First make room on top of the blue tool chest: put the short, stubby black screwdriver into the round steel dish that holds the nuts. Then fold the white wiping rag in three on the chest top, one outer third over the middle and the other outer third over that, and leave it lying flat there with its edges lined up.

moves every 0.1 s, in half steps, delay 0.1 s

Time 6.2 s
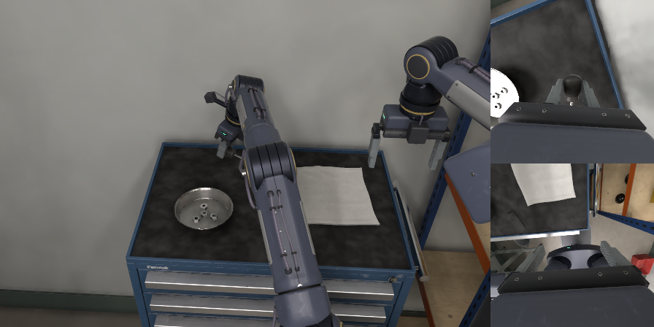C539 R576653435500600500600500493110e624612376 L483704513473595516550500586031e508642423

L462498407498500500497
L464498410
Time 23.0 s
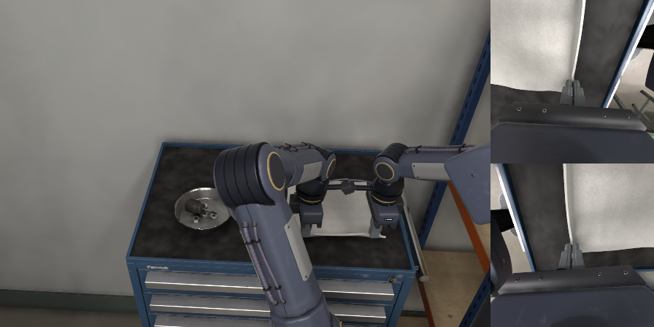C539 R577718448500600503501497600002e626623398 L535718449500600503499503400003e499620390

R499472506494500501500 L501472506492500501500
R500468516490500500500 L500468514490500500500
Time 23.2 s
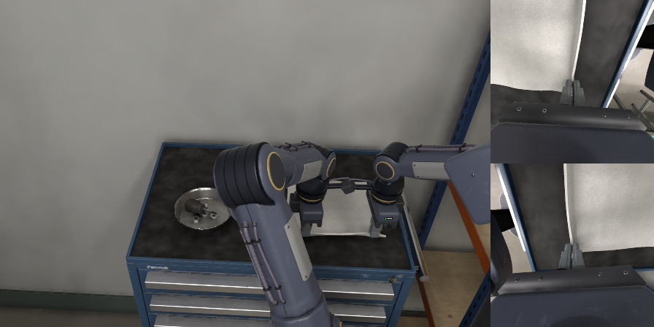C539 R577716449500600502501498600002e627623398 L535716450500600502499502400003e499620391

R500472524490500500500 L500470524490500500500
R499476535490500501500 L499476533490500500500
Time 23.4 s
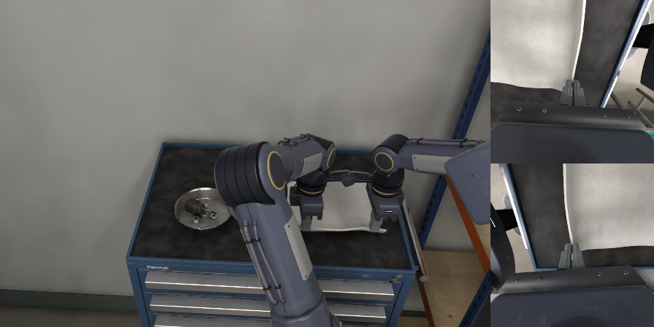C539 R577714450500600499501501600002e627623399 L535714451500600499499499400003e499620391

R498480539490500501500 L500480538492500501500
R499488545490500500500 L499488545492500501500
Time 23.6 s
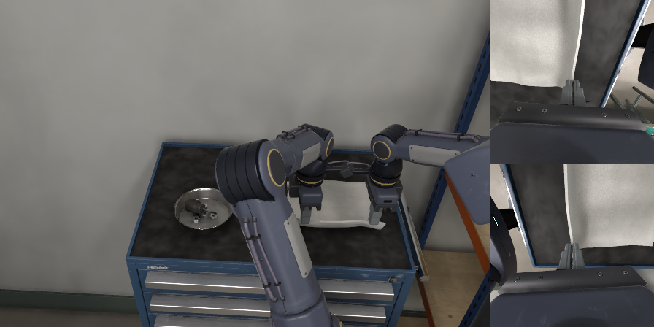C539 R576711454500600495501505600002e626625402 L535711454500600495499495400003e499622395

R499494549492500499500 L499494549492500501500
R500502551492500501500 L498500551490500500500
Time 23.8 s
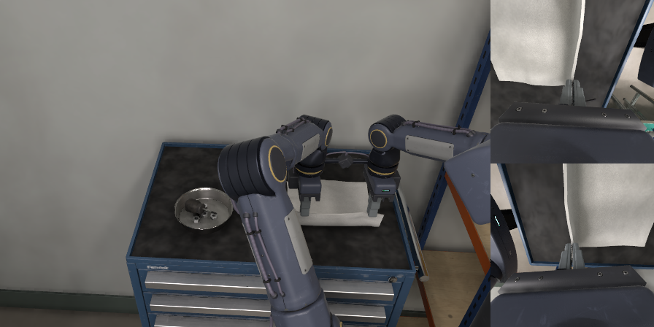C539 R576710460500600490501510600002e623630408 L535710461500600491499491400003e501625402

R499506549492500501500 L500506551490500500500
R499514547492500499500 L499514547492500501500
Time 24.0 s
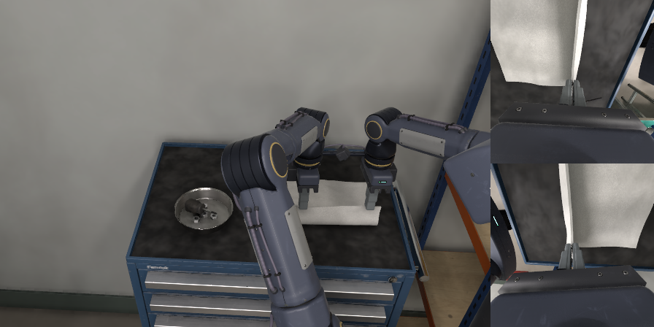C539 R576710466500599487501513599002e621635413 L534710466500599487499487401003e502629408

R498520543492500499500 L498520541492500501500
R499526536490500500500 L499524535492500499500
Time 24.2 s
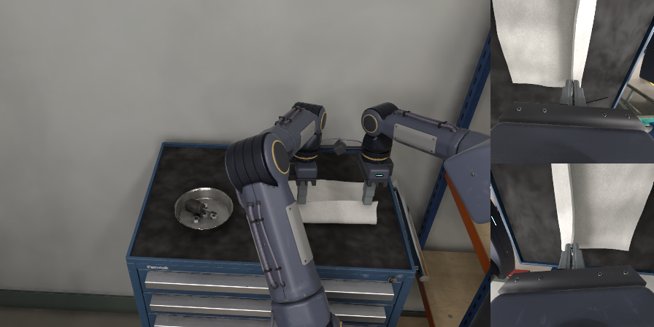C539 R576711470500599485501515599002e619637415 L534711470500599485499485401003e503631411

R500528528492500501500 L500528528492500499500
R501532518496500501500 L501530520
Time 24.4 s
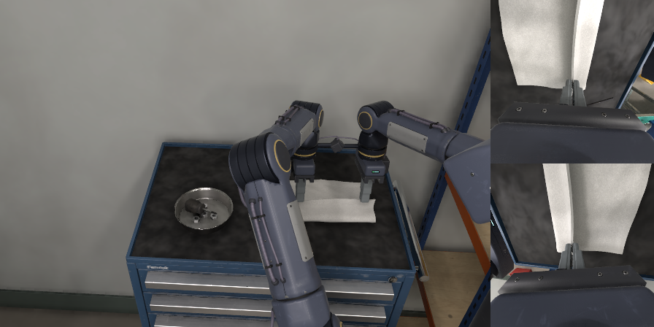C539 R575715475500598480501520598002e616646421 L534715475500598481499481402003e505637418

R501530510 L500530510
R501520504 L501520504
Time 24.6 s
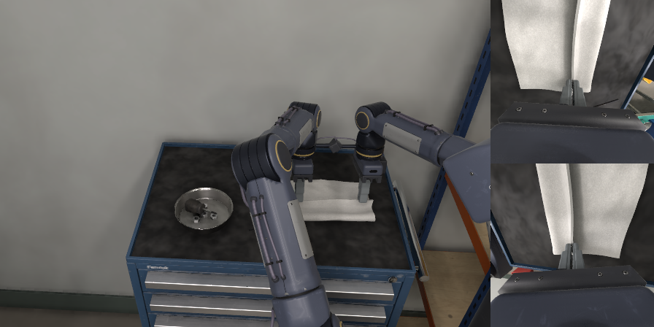C539 R575718477500598479501521598002e615648422 L534718477500598479499479402003e505638420

hold
hold
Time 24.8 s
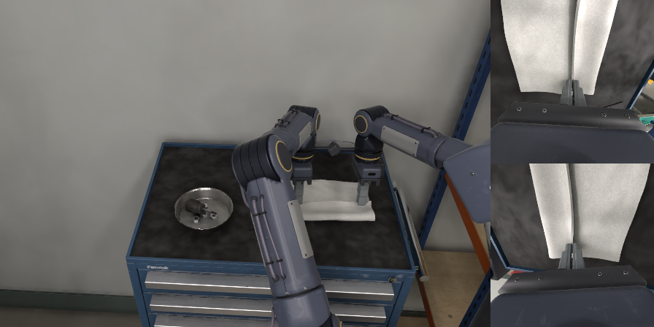C539 R575720477500598479501521598002e615648423 L534720478500598479499479402003e505639420

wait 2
R502498498500500500520 L500498498500500500519
hold
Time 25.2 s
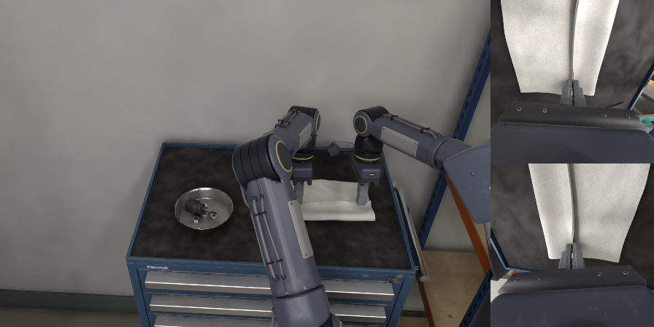C539 R575720477500598480501520598002e615648423 L534720478500598479499479402003e505639420

hold
L502498498
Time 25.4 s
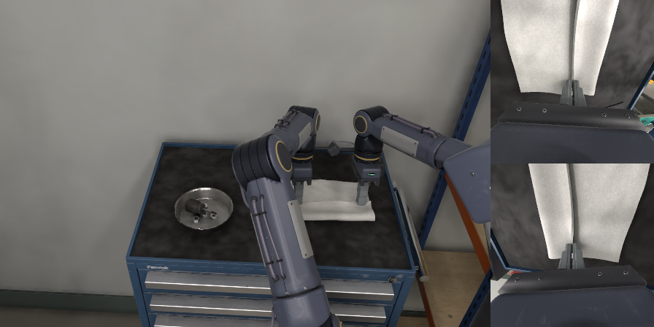C539 R575720477500598480501520598015e615648423 L534720478500598479499479402003e505639420

hold
hold
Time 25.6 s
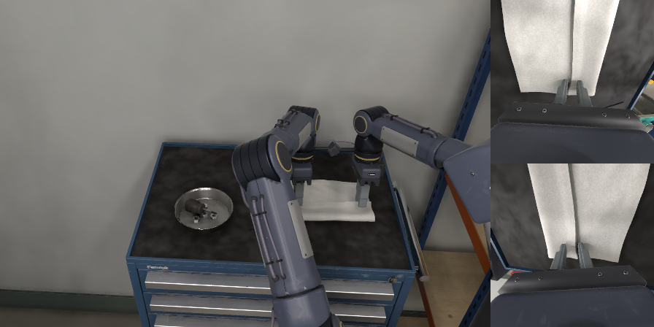C539 R575720477500598479501521598022e615648423 L534720478500598479499479402022e505639420

R502498500 L502496500
R502490516 L502490514
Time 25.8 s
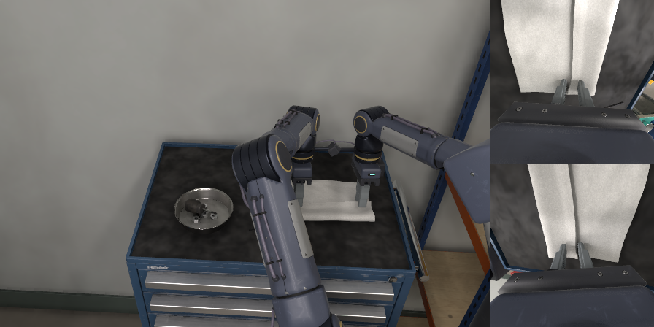C539 R575720477500598479501521598022e615649423 L534720478500598479499479402022e505639420

R501482536 L503484532
R504482556507502507500 L504482554506500501500
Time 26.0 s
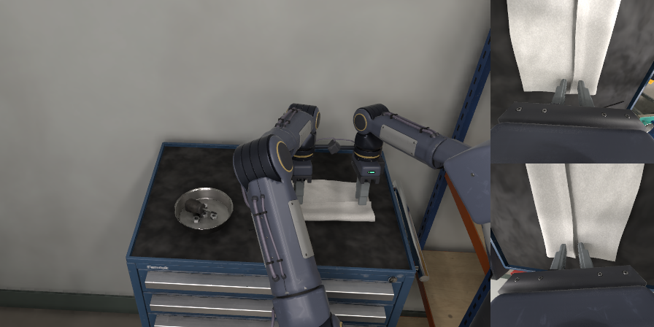C539 R575719480500598479501521598022e614650423 L534719480500598479499479402022e506640421

R506486566515502516500 L506486568514500502500
R508488570521502521500 L510490577520500501500
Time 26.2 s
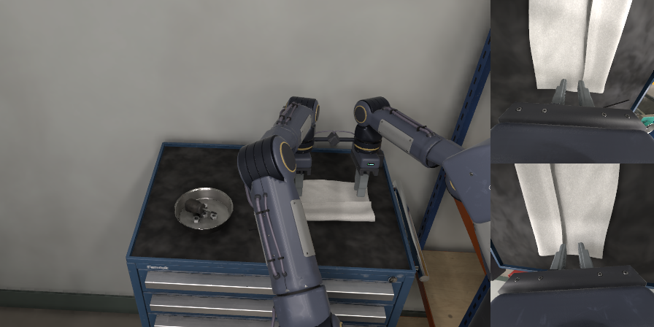C539 R576717487496598482501518598022e612654426 L534717487500598482499482402022e508642424

R506496568524502523500 L510496581524500500500
R506514552519502515500 L509514561520500499500
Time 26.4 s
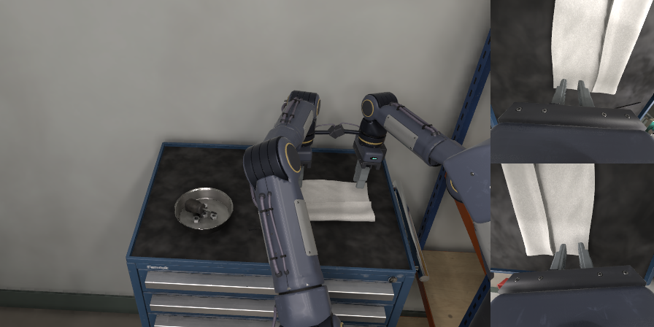C539 R576716496486599492500508600022e615658428 L535717498499600492500492400022e512646428

R505530532509502509500 L505530534
R502524514 L500526512
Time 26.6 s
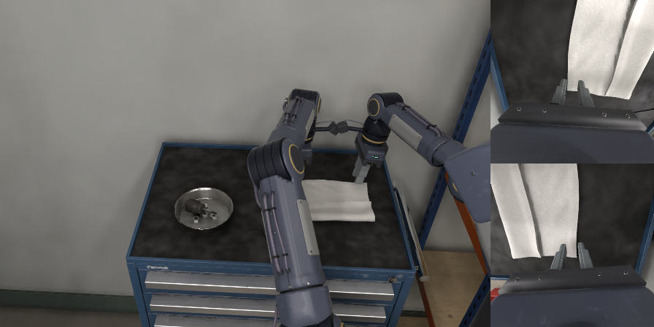C539 R577718499484599496500505600022e615659428 L536719501500600496499496400022e512648429

hold
hold
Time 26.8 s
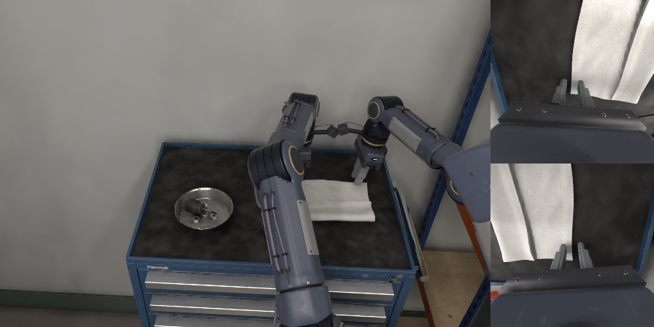C539 R577721501483598496501504600022e616661429 L536721503500600496499496400022e513650430

hold
hold
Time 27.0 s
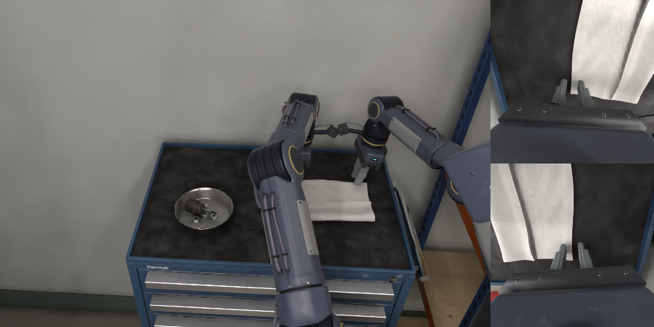C539 R577721501483598496501504600022e616661429 L536721502500600496499496400022e513650430

hold
R501504494 L502504498
R501514492 L501512496
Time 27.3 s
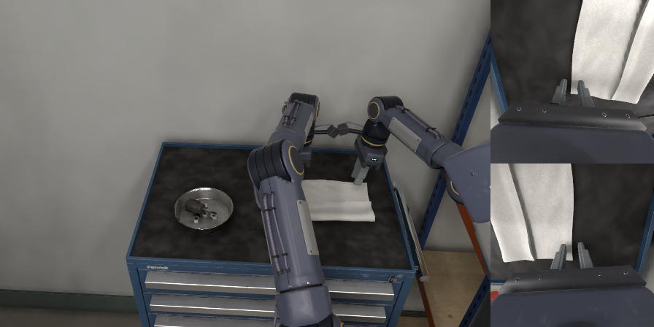C539 R577721500483598496501504600022e616660429 L536721503500600496499496400022e513650430

R501516492 L501516496
R501512494 L501512496
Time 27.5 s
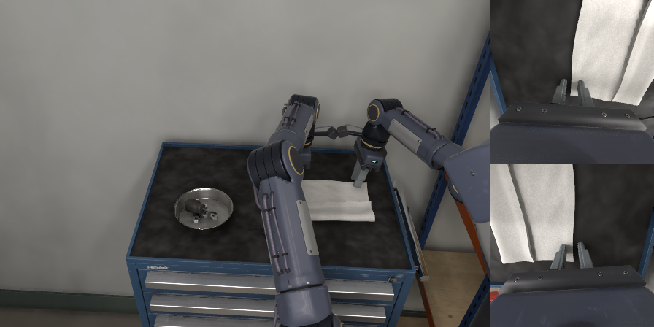C539 R577723500483598497501504600022e617660429 L536723502500600496499496400022e512650430

hold
L502506498
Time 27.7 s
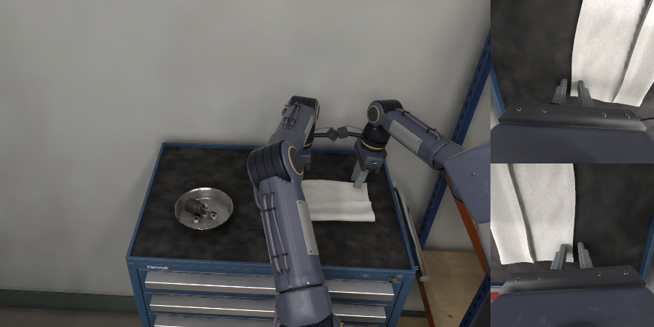C539 R577723500482598497501503600022e617660429 L536723502500600496499496400021e512650431

hold
hold
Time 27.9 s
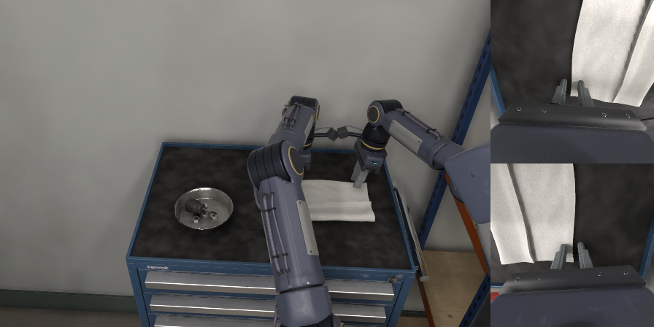C539 R577723500482598497501503600022e617660429 L536723502500600496500496400022e513650431

R501506496500500500478 L502506498500500500478
L502504498
hold
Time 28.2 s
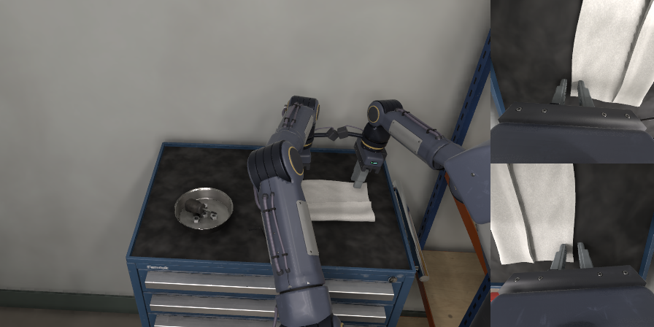C539 R577723500482598497501503600022e617660429 L536723502500600496500496400022e513650431

hold
R502506500
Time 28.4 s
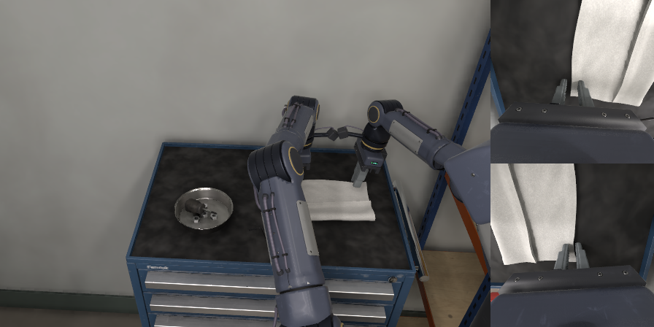C539 R577722500482598497501503600003e617660429 L536723502500600496500496400017e513650431

R502506500
L500506498
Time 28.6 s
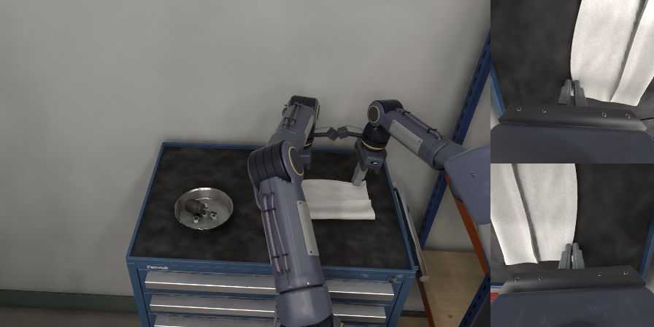C539 R577722500482598497501503600003e617660429 L536723502500600496500496400004e513650431

hold
L499504496
hold
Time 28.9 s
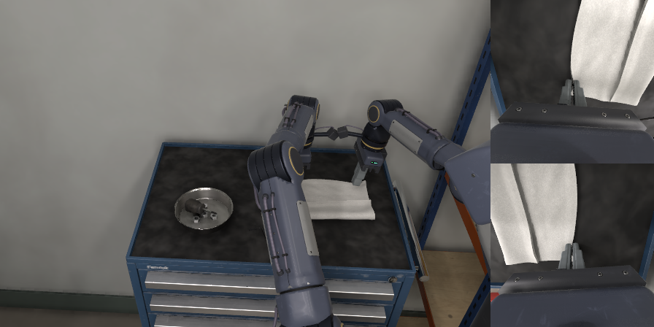C539 R577722500482598497501503600003e617660429 L536723502500600496499496400004e513650431

hold
L500506498
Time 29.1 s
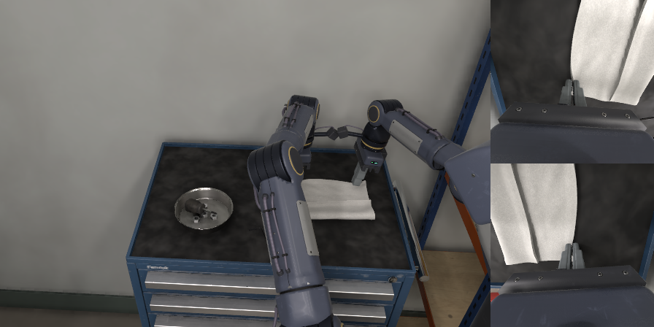C539 R577722500482598497501503600003e617660429 L536723502500600496500496400004e512650430

hold
R503492493504500499500 L501492496504502501500
R502466488512500498500 L500468490512502500500
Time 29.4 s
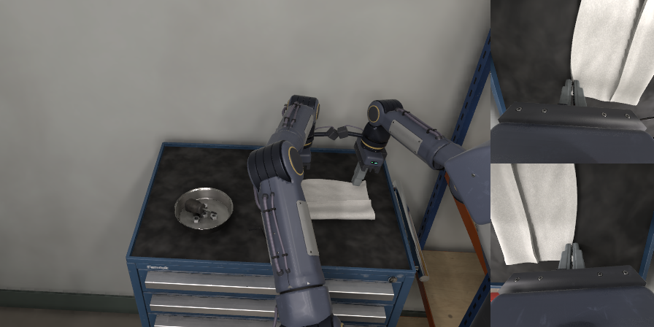C539 R577722500482598498501503600002e617659428 L536722502500600497499497400003e512649430

R501446480518500499500 L499450480518500501500
R497438466522500501500 L499442468522498501500
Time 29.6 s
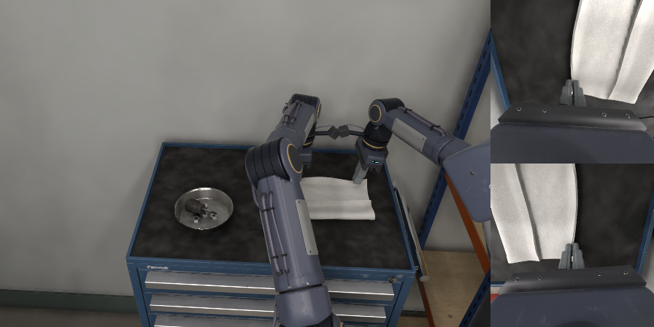C539 R577717498483598504501496600002e620650425 L536717501500600504499504400003e510643425

R497444456522500501500 L500446458520500499500
R498452448520500499500 L497454450520500499500
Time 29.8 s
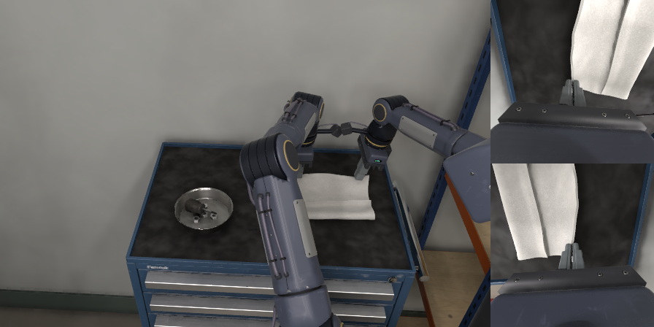C539 R576712495483598510501490599002e622646422 L536713498499599510499510401003e509639422

R497462442518500499500 L496464444520500499500
R496472436520500499500 L497472438520500499500
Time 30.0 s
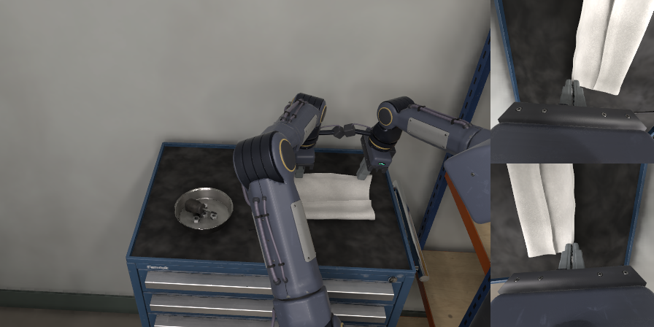C539 R576708489483597517501483598002e625637415 L535709492500598517499517402003e506632414

R497482430520500501500 L496480436520500501500
R497492430520500501500 L496492434520500501500
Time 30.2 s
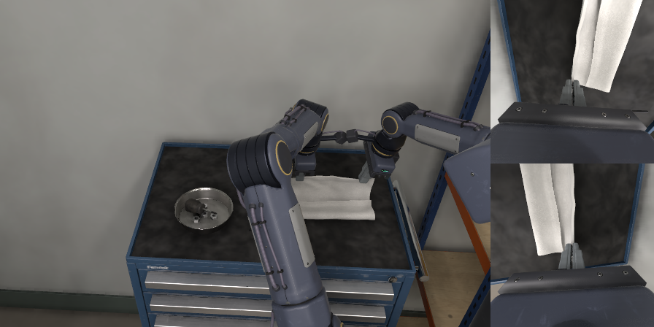C539 R575705481483595527501473596002e629626403 L534706484500596527499527404003e502624401

R496504434520500499500 L497504438520500499500
R496516436520500499500 L495514440520500499500
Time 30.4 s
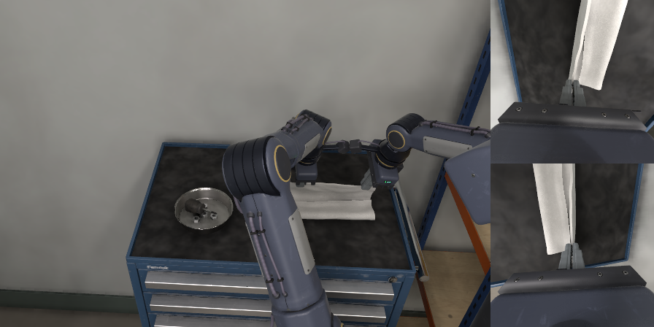C539 R575705475483593532501468595002e630624400 L534706479500595532499532405003e502622397

R498526444520498499500 L494522448520500501500
R497536452520498499500 L497532456520500501500
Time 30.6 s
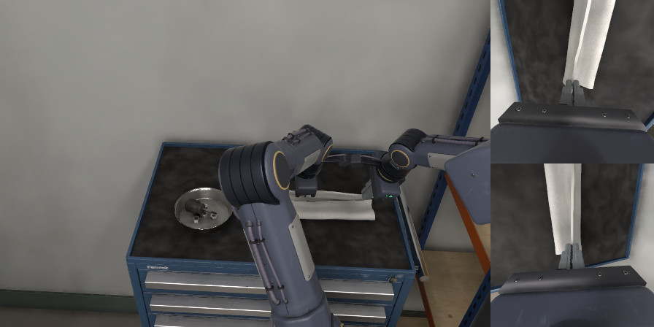C539 R575708468483590540501459591002e630619391 L534708472500591541499541409003e500618387

R499544464514500500500 L499542466514500500500
R498550476 L500548476
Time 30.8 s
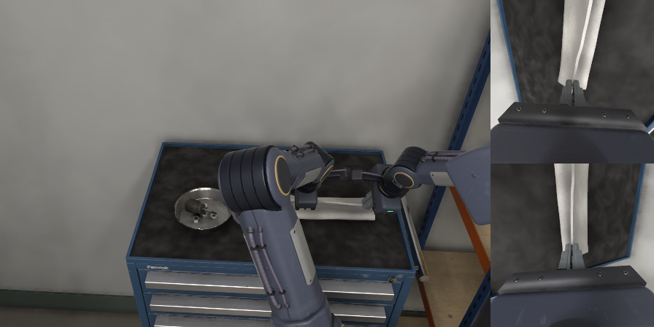C539 R574712464483587545500454589002e628617389 L533713468500589546499546411003e500617385

R500540486502500500500 L500538486502500500500
R501520494 L499518492
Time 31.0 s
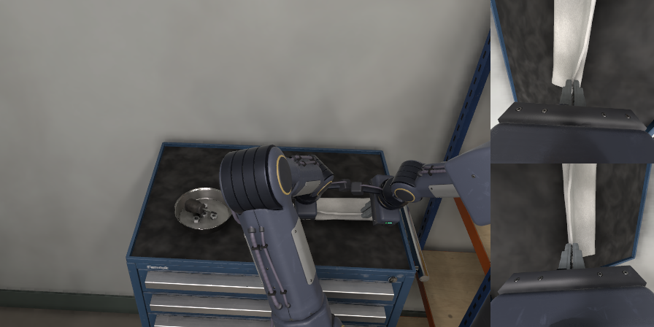C539 R574716463483587546501454589002e627618389 L533717467500589546499546411003e501617385

L501502496
hold
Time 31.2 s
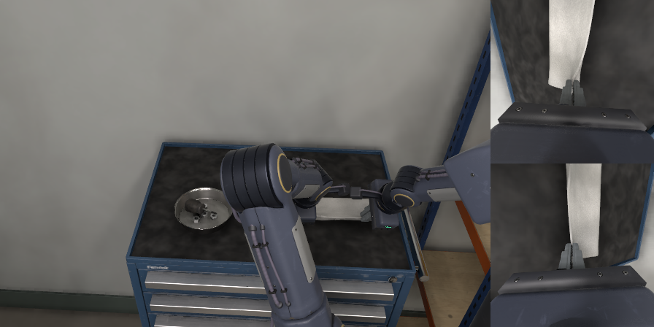C539 R574718462483587546500453588002e625618389 L533718467500588547499547412003e501618386

R502498498
R502498498500500500520 L500498498500500500519
hold
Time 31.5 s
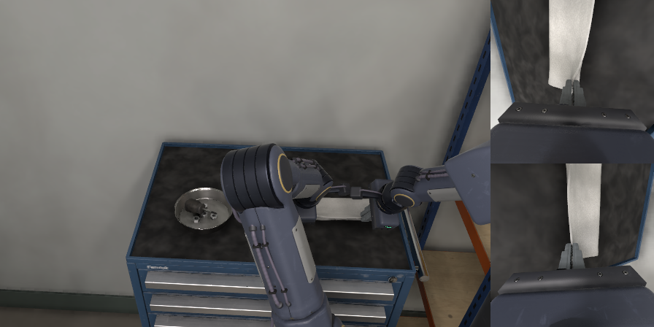C539 R574718462483587546500453588002e625618389 L533718467500588547499547412003e501618386

hold
hold
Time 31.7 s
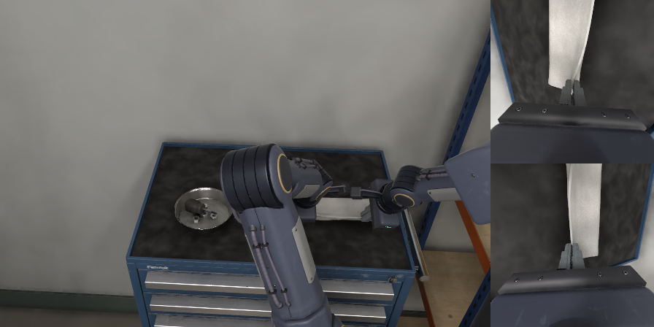C539 R574718462483587546500454589009e625618389 L533718467500589547499547411017e501618386

hold
hold
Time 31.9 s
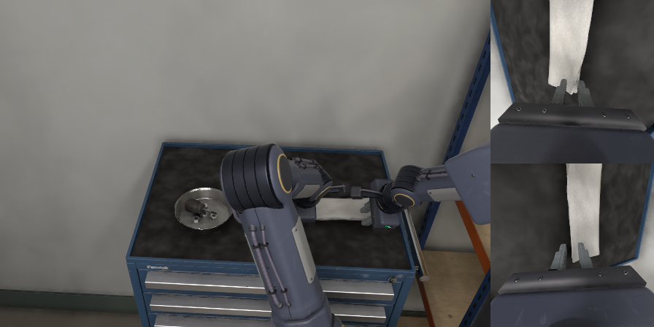C539 R574718462483587546500453589022e625618389 L533718467500588547499547412022e501618386

hold
R500492486 L502492486
R501482469500500500517 L501484469500500500518
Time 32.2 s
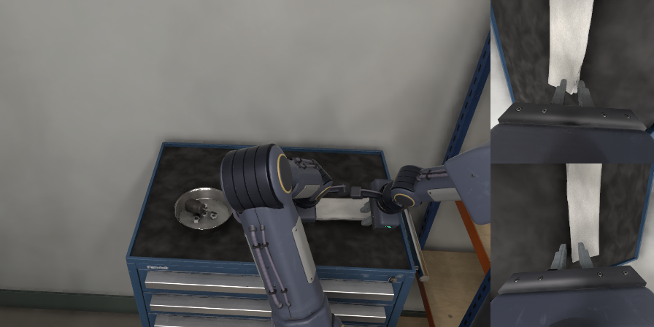C539 R574718462483587546500453589022e625617389 L533718466500589547499547412022e501617385

R504464457496502499500 L498462458496500501500
R507444452489504494540 L493442455488500502540
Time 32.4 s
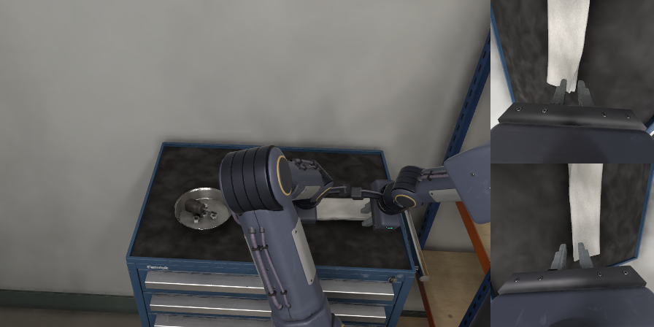C539 R574716460483587546500453588022e626617387 L533716464500589547499547411022e500617383

R509428454482504491500 L491428455482500501540
R512418456476502489540 L491418457476500500540
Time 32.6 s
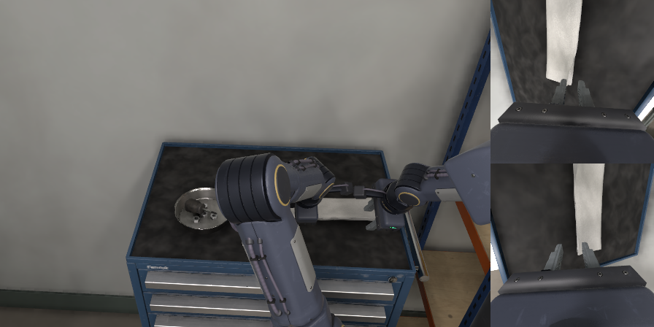C539 R575709454486590542501458591052e631614381 L532709458500591542499542409036e499615373

R514414457474504488527 L491412457474500500540
R514412457474504488536 L489410457474500500540
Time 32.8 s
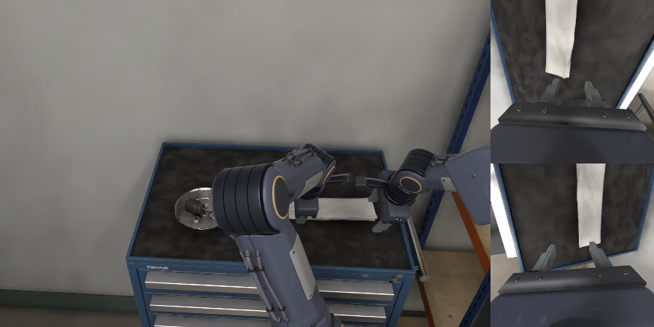C539 R576702450489593536500464593074e633614380 L531702455500593536499536407057e498615371

R512410456474504488500 L489410455476502500539
R512412456474504488500 L489412455476502500500
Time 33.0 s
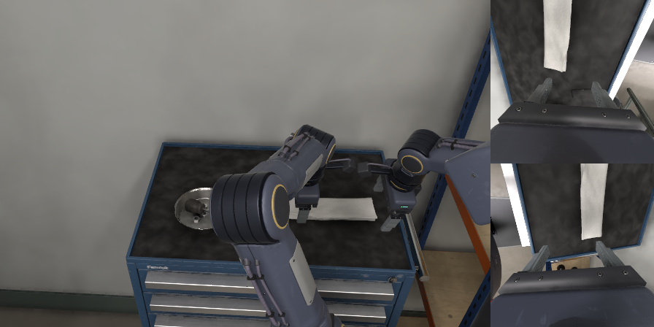C539 R577693446494596528500472596100e635613378 L530693450500596527499527404086e498614366

R509438468480502491500 L493438469482500501500
R504470485 L496470486
